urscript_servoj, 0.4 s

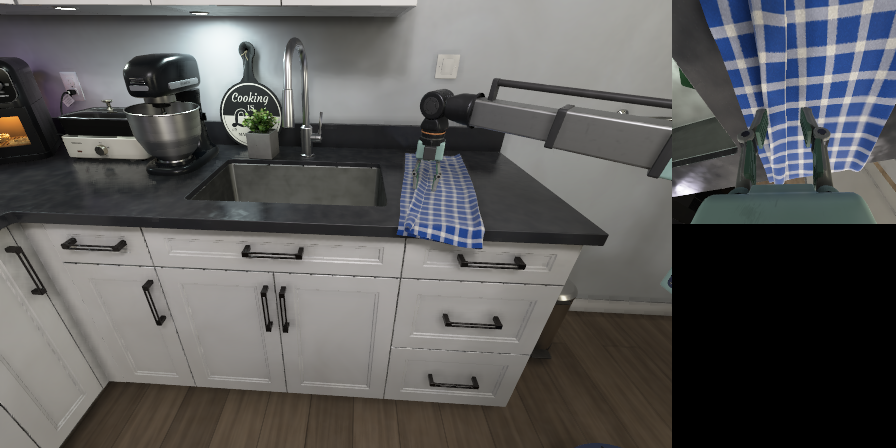R joints -50 93 152 152 -1 -92 65, 542 586 955, 2 -1 -100, -26 -97 0, 42. Torso joints 656. Base. Camera -341 804 1314, 87 5 -50, 6 -100 1
servoj([-0.8783, 1.6177, 0.152, 0.152, -0.0186, -1.6105, 1.1365])
rq_move(142)
set_torso([0.656])
set_base([0.000, 0.000, 0.0000])

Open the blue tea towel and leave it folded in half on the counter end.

servoj([-0.8789, 1.6081, 0.153, 0.153, -0.0186, -1.6007, 1.1363])
